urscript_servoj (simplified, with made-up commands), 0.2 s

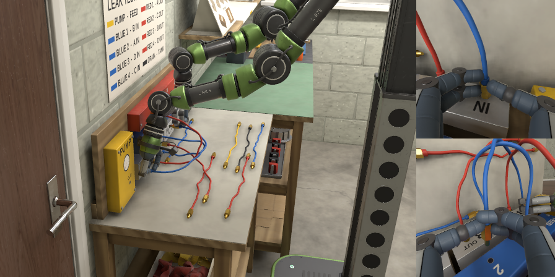R joints -29 42 35 -2 -84 -60, 587 141 986, -6 57 -82, 6 82 57, 0, tips 0 -9 127, 12 -2 127, -12 13 132. L joints 12 28 46 -25 -60 -93, 638 337 905, 16 -26 -95, 11 96 -25, 4, tips 0 10 126, 12 -10 132, -12 -11 131. Torso joints 836. Base. Camera 193 1630 1614, 18 -90 -40, -98 -20 2
right: servoj([-0.5058, 0.7258, 0.6130, -0.0338, -1.4574, -1.0515])
right: rq_move(255)
right: set_thumb([0.000, -0.009, 0.127])
right: set_index([0.012, -0.002, 0.127])
right: set_middle([-0.012, 0.013, 0.132])
left: servoj([0.2033, 0.4839, 0.8098, -0.4432, -1.0415, -1.6278])
left: rq_move(248)
left: set_thumb([0.000, 0.010, 0.126])
left: set_index([0.012, -0.010, 0.132])
left: set_middle([-0.012, -0.011, 0.131])
set_torso([0.836])
set_base([0.000, 0.000, 0.0000])

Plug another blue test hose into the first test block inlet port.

right: servoj([-0.5075, 0.7294, 0.6054, -0.0432, -1.4483, -1.0560])
right: set_thumb([0.000, 0.000, 0.121])
right: set_index([0.012, -0.006, 0.124])
right: set_middle([-0.012, -0.001, 0.124])
left: servoj([0.2060, 0.4848, 0.8136, -0.4421, -1.0357, -1.6283])
left: rq_move(255)
left: set_thumb([0.000, 0.000, 0.121])
left: set_index([0.012, 0.002, 0.125])
left: set_middle([-0.012, 0.001, 0.124])
set_base([0.000, 0.000, 0.0001])
